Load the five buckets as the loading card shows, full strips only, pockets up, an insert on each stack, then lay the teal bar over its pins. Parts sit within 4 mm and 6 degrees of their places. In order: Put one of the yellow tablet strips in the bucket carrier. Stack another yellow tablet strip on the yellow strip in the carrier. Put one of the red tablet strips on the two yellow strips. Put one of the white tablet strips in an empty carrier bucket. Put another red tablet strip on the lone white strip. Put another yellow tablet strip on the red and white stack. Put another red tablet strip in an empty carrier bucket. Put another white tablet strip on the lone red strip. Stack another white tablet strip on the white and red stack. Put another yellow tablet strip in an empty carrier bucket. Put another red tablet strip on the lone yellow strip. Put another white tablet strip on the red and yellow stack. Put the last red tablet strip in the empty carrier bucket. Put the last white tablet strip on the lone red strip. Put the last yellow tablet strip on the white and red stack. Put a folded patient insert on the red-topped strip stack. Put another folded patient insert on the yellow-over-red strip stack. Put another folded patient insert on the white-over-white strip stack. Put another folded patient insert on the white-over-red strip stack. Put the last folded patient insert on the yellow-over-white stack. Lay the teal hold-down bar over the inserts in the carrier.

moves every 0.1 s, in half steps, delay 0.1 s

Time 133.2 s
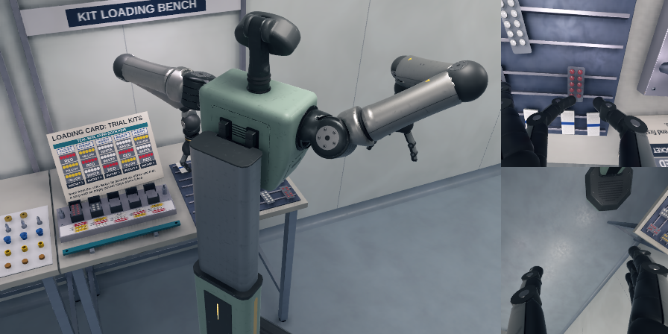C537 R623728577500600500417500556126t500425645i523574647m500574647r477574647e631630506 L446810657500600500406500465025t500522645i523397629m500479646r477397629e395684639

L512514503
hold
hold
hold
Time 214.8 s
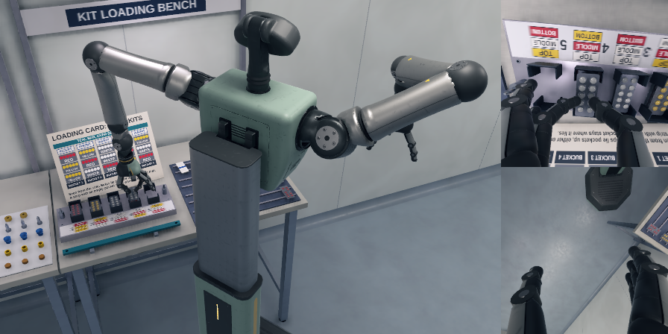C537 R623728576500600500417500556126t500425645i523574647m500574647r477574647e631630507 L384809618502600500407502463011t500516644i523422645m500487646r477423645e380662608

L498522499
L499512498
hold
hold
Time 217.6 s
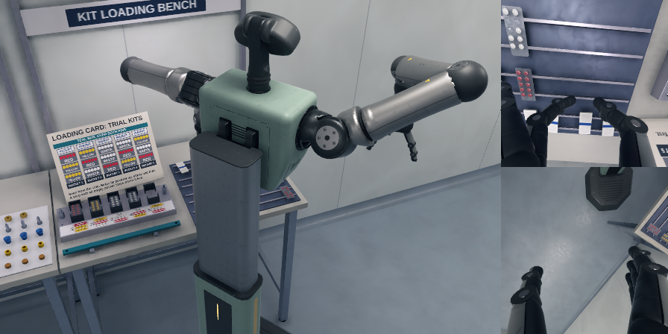C537 R623728576500600500417500556126t500425645i523574647m500574647r477574647e631630506 L461806659501600500407501463026t500523645i523398629m500479646r477399631e403692646

L594514548r500497498
L589514547
L579516542r500498498
L556520529
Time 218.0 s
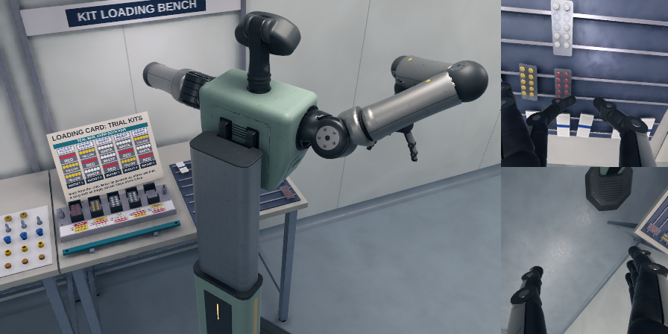C537 R623728577500600500417500556126t500425645i523574647m500574647r477574647e631630506 L481809670500600500407500463026t500523645i523398629m500479646r477398629e420701656

L533520516
L513512506
hold
hold
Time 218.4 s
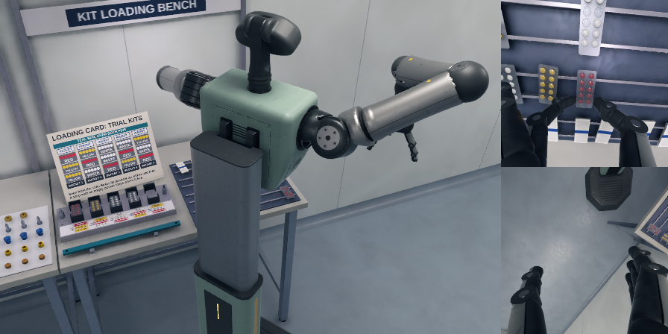C537 R623728576500600500417500556126t500425645i523574647m500574647r477574647e631630506 L488813673500600500407500463026t500523645i523398629m500479646r477397629e425704657

hold
hold
hold
hold
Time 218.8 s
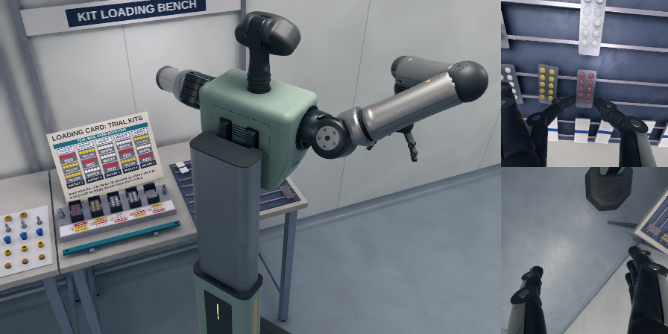C537 R623728576500600500417500556126t500425645i523574647m500574647r477574647e631630506 L487813673501600500407501463026t500523645i523398629m500479646r477397629e425704657

L498498499
hold
hold
L501500498499500502500
hold
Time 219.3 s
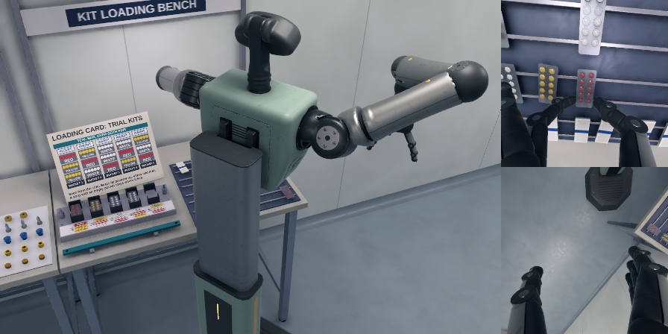C537 R623728576500600500417500556126t500425645i523574647m500574647r477574647e631630506 L487813674500600500407500463026t500523645i523398629m500479646r477397629e425704657

L500506500
L498520499
L499530498
L499528498
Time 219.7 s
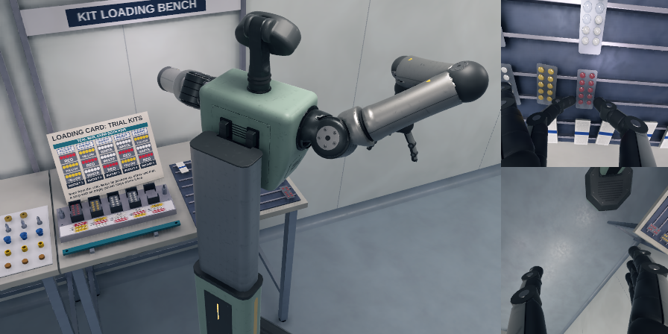C537 R623728576500600500417500556126t500425645i523574647m500574647r477574647e631630506 L487816674500600500407500463026t500523645i523398629m500479646r477397629e427706657

L499520498
hold
hold
Lt500499500m500501500
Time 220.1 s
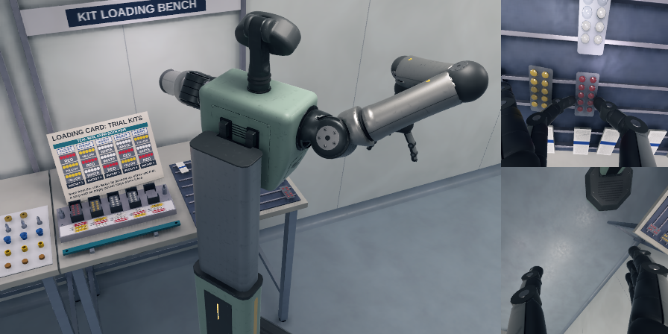C537 R623728576500600500417500556126t500425645i523574647m500574647r477574647e631630506 L487820674500600500407500463026t500523645i523398629m500479646r477397629e428707657

Lt500495500m500504500
hold
Lt500495500m500504500
Lt500495500m500504500
Lt500495500m500499500
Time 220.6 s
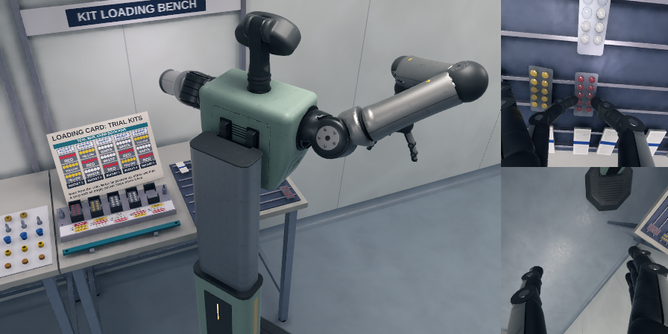C537 R623728576500600500417500556126t500425645i523574647m500574647r477574647e631630506 L487820674500600500407500463018t500518645i523398629m500483646r477397629e428707657

Lt500495500m500499500
Lt500495500
Lt500495500
Lt500495500
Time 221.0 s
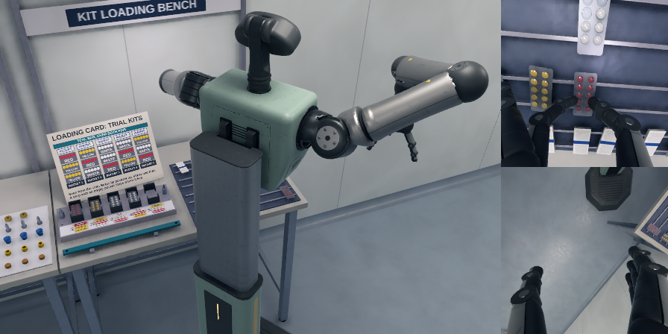C537 R623728576500600500417500556126t500425645i523574647m500574647r477574647e631630506 L487820674500600500407500463014t500513645i523398629m500482647r477397629e427707657

Lt500495500
Lt500499500m500502500
Lt500496498i500502501m500509497r500503502
Lt500491495i500505504m500517493r500506505
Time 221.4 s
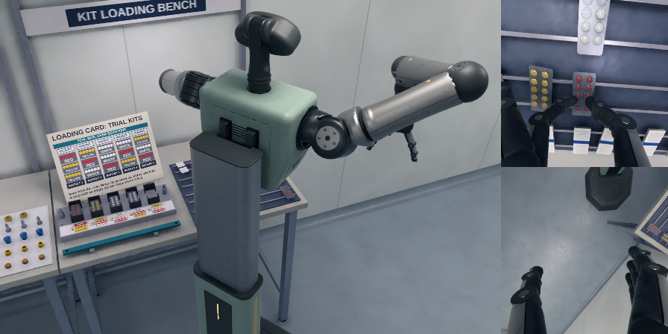C537 R623728576500600500417500556126t500425645i523574647m500574647r477574647e631630506 L487820674500600500407500463011t500510645i523398630m500482647r477398629e427707657

Lt500487494i500506505m500522491r500506505
Li500506505r500506505
Lt500487494i500506505m500521491r500506505
Li500507505r500507505
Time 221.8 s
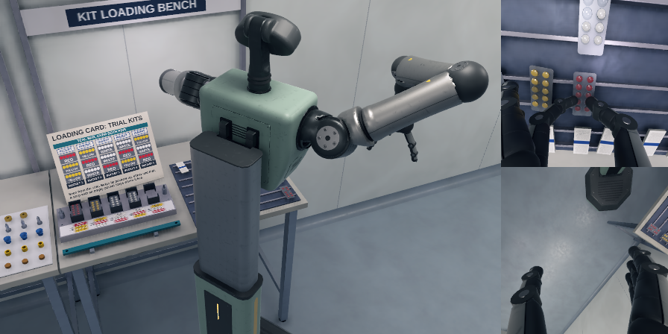C537 R623728576500600500417500556126t500425645i523574647m500574647r477574647e631630506 L488820674500600500407500463011t500511645i523405635m500482646r477405635e427707657

L499498498i500507504r500507504
L497480497i500507504r500507504
L492458493i500507504r500507504
L470444481i500507504r500507504
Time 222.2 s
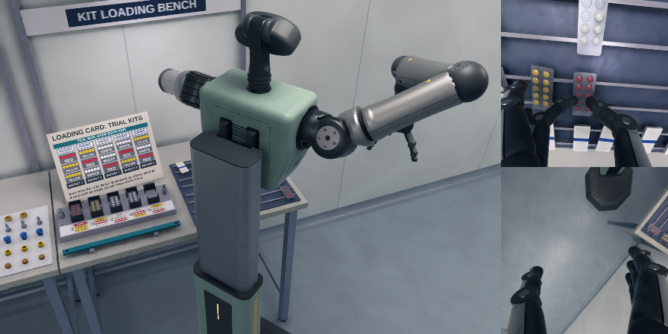C537 R623728577500600500417500556126t500425645i523574647m500574647r477574647e631630506 L487815673500600500407500463011t500511645i523413641m500482646r477413640e425705657

L447442466501500498500i500507504r500507504
L426460453i500506503r500507503
L411478447501500496500
L406488443
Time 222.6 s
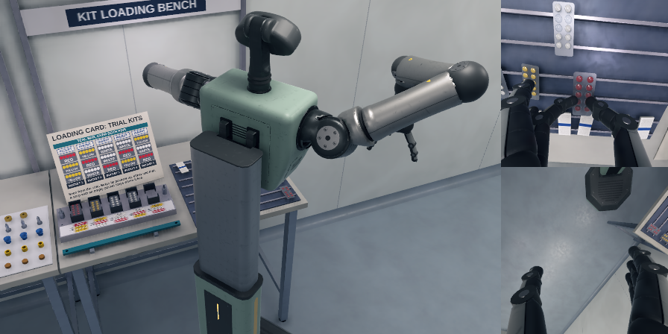C537 R623728576500600500417500556126t500425645i523574647m500574647r477574647e631630506 L472807665501600501407502463011t500511645i523421644m500482646r477422645e409696650

L408490444501500496500
L407490446501500496500
L407490448501500496500
L409488448501500496500
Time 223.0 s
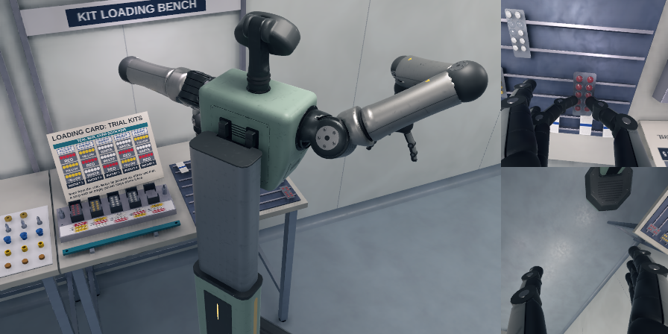C537 R623728576500600500417500556126t500425645i523574647m500574647r477574647e631630506 L451805654504600502407504463011t500511645i523421645m500482646r477423645e393684637

L409488447501500496500
L409488447501500496500e462438437
L409488447501500496500e467440434
L413490448501500496500
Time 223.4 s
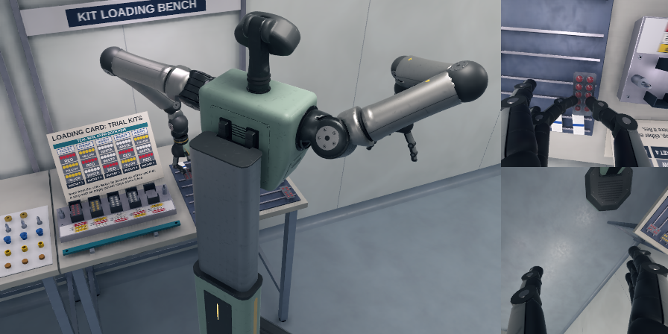C537 R623728576500600500417500556126t500425645i523574647m500574647r477574647e631630506 L431802643507600503407507463011t500511645i523421645m500482646r477423645e384669623

L412494445501500496500
L410496445501500496500
L412496445501500496500
L417504449501500496500e494472469
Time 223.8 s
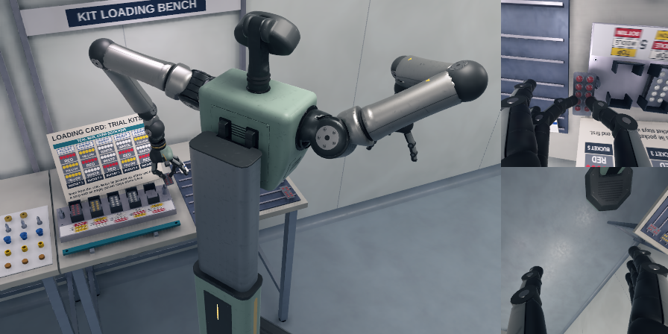C537 R623728576500600500417500556126t500425645i523574647m500574647r477574647e631629507 L411801631509600503407510463011t500511645i523421645m500483646r477423645e382658613

L425514455
L449522468502500499500
L476526483
L492518493
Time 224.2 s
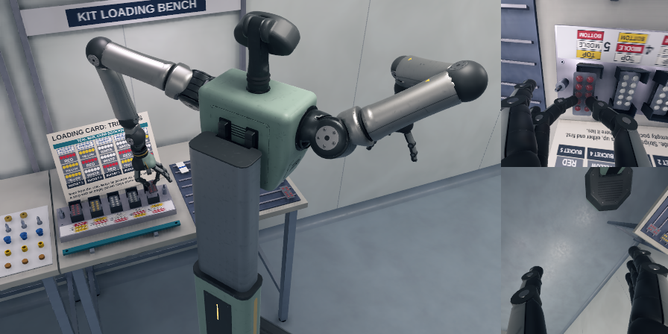C537 R623728576500600500417500556126t500425645i523574647m500574647r477574647e631629507 L400806625511599504408512464011t500511645i523421645m500483646r477423645e381659612

hold
L499500496
hold
hold
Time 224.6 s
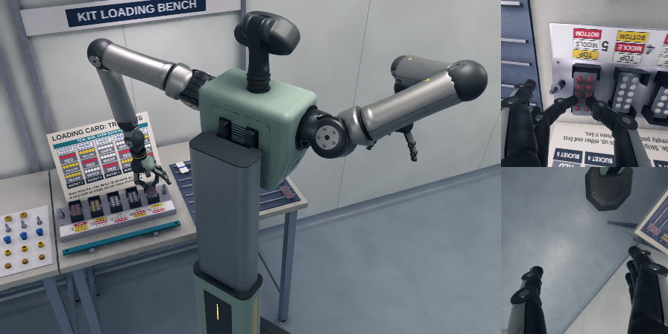C537 R623728577500600500417500556126t500425645i523574647m500574647r477574647e631629507 L399807625511599504408512464011t500511645i523421645m500483646r477423645e381660613

L499508496
L499520496499498502500
L501528496
L503530497
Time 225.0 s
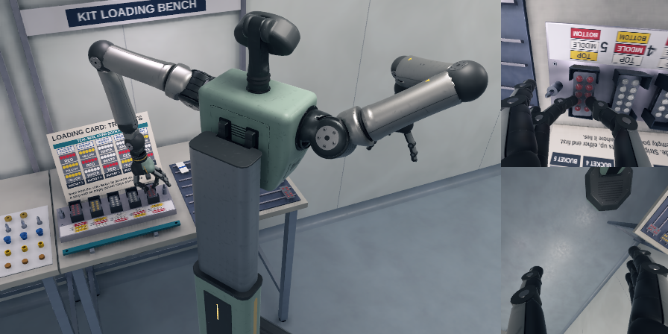C537 R623728576500600500417500556126t500425645i523574647m500574647r477574647e631629507 L399811624510599504408511463011t500511645i523421645m500482646r477423645e382664616

L501528498
L501522498
L499512496
hold
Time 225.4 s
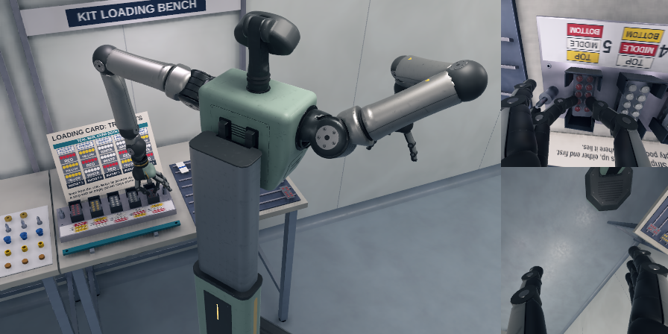C537 R623728577500600500417500556126t500425645i523574647m500574647r477574647e631629507 L399816624510599504408511463011t500511645i523421645m500482646r477423645e383668619

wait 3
Lt500489494i500499499m500519492r500497499
L501498498t500498497i500489494m500511496r500488494
L501496498t500508499i500480488m500501499r500485492
L501490498t500511500m500497500r500482489
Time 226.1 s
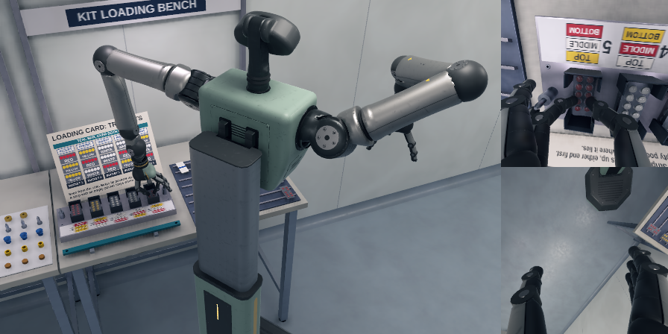C537 R623728576500600500417500556126t500425645i523574647m500574647r477574647e631629507 L400816624510599504408511463011t500512644i523416642m500483646r477416642e383668619

L498474499t500511501i500487491m500495501r500485489
L501454502t500505501i500493494m500498501r500490492
L520440510t500504500m500498500
L544440521t500502500i500497497r500496496
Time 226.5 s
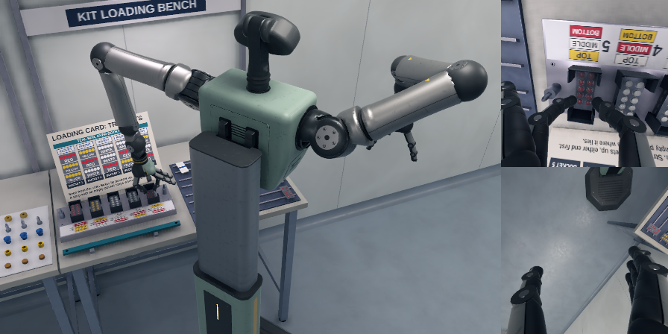C537 R623728577500600500417500556126t500425645i523574647m500574647r477574647e631629507 L400809625510599504408511463023t500521645i523400631m500480647r477401632e382660614

L568458537499500502500
L585484545m500499500
L594496550498500501500r500498498
L596500551
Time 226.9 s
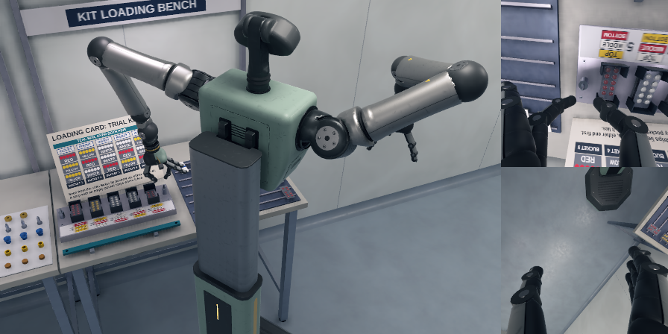C537 R623728576500600500417500556126t500425645i523574647m500574647r477574647e631629507 L416802633509600504408510463026t500523645i523400631m500479646r477401632e382662616

L592502548499500504500
L593504546
L591504545499500502500r500497498
L592504548499498502500
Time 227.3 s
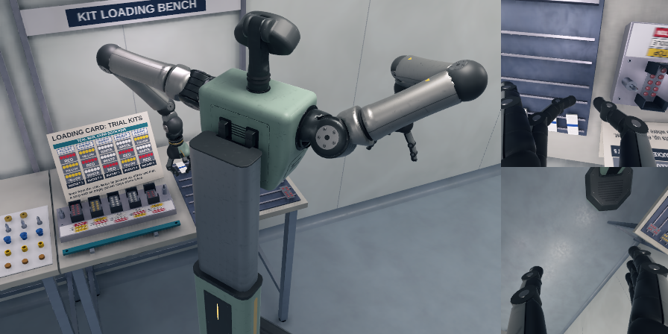C537 R623728577500600500417500556126t500425645i523574647m500574647r477574647e631629507 L437802644507600503408508463026t500523645i523400631m500479646r477402633e387674628

L590506547499498504500r500496496
L594508548
L596510549499500502500
L598508551499500502500
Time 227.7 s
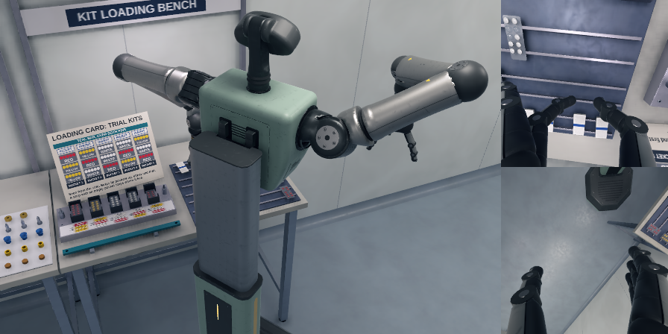C537 R623728576500600500417500556126t500425645i523574647m500574647r477574647e631629507 L458804655505600502408506462026t500523645i523400631m500479646r477398630e398688641

L596506551499500504500e579554565
L594506550
L596504549499500502500
L595504544499500504500
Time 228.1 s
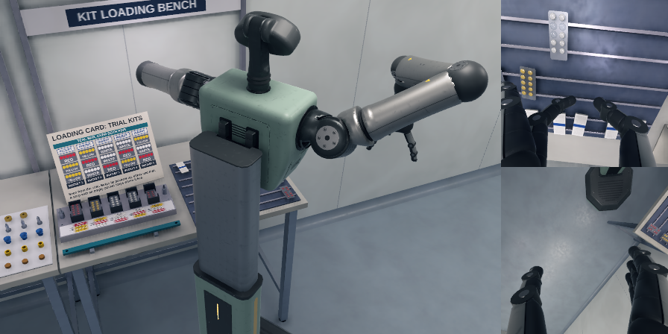C537 R623728576500600500417500556126t500425645i523574647m500574647r477574647e631630506 L479806666503600501408503462026t500523645i523400631m500479646r477398629e416699654

L594504548
L592504548
L591504545499500502500
L593504546e610514530
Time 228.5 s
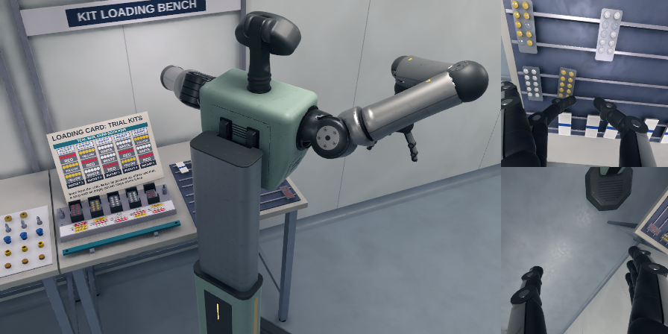C537 R623728576500600500417500556126t500425645i523574647m500574647r477574647e631630506 L500808677502600500408502461026t500523645i523400631m500479646r477398629e437706661

L587508544501498502500
L580512540
L559520527
L534522518
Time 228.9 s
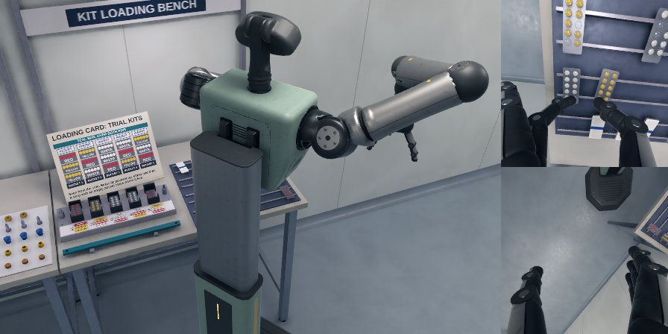C537 R623728576500600500417500556126t500425645i523574647m500574647r477574647e631630506 L519810686500600500408500461026t500523645i523400631m500479646r477398629e457709664

L512514508
hold
hold
L496498499500500500500
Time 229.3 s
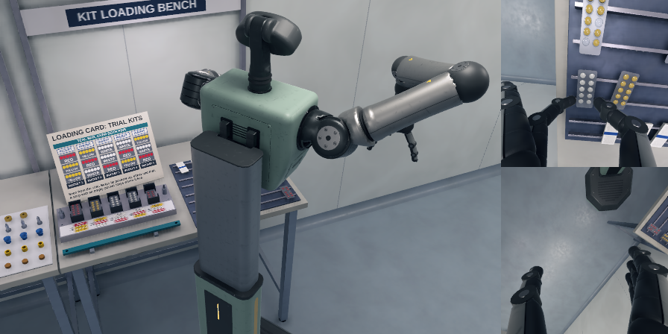C537 R623728576500600500417500556126t500425645i523574647m500574647r477574647e631630506 L522813688500600500408500461026t500523645i523400631m500479646r477398629e460710663

hold
L501498498
L501502498
L500514500500502500500
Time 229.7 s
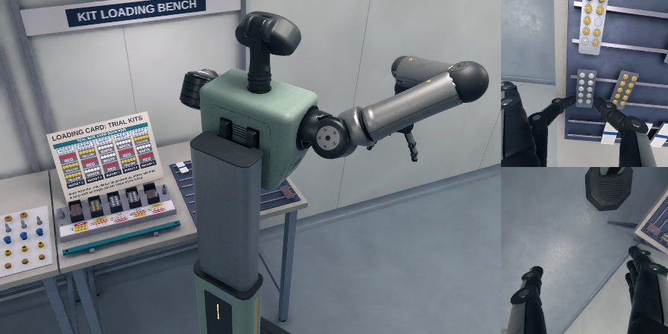C537 R623728576500600500417500556126t500425645i523574647m500574647r477574647e631630506 L523813688500600500408500461026t500523645i523400631m500479646r477398629e460710663

L498528499
L498530499
L498524499
L499510498
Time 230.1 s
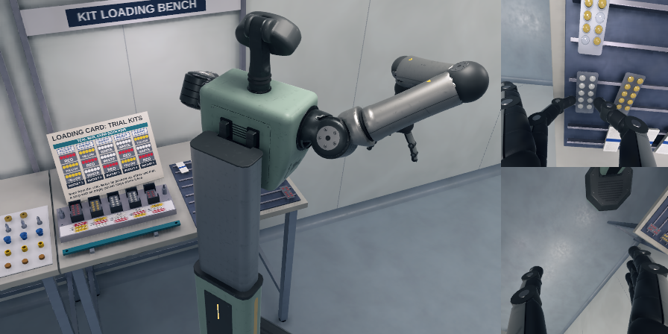C537 R623728576500600500417500556126t500425645i523574647m500574647r477574647e631630506 L523819688500600500408500462026t500523645i523400631m500479646r477398629e463713662

L497502497
hold
Lt500499500m500501500
Lt500496500m500504500
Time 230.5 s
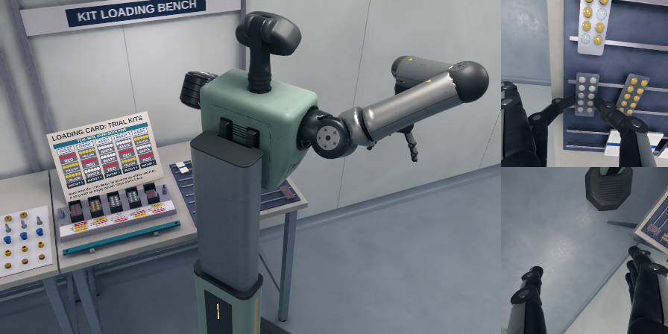C537 R623728576500600500417500556126t500425645i523574647m500574647r477574647e631630506 L522820688500600500408500462026t500523645i523400631m500479646r477398629e462713662

hold
Lt500496500m500504500
Lt500496500m500504500
Lt500496500m500504500
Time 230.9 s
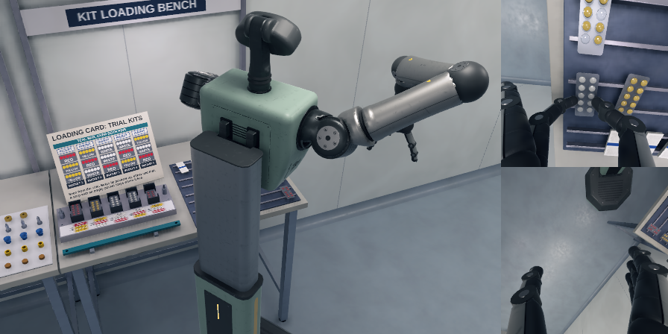C537 R623728576500600500417500556126t500425645i523574647m500574647r477574647e631630506 L522820688500600500408500462018t500519645i523400631m500483646r477398629e462713662

Lt500496500m500504500
Lt500496500m500504500
Lt500496500m500505500
Lt500498500m500502500
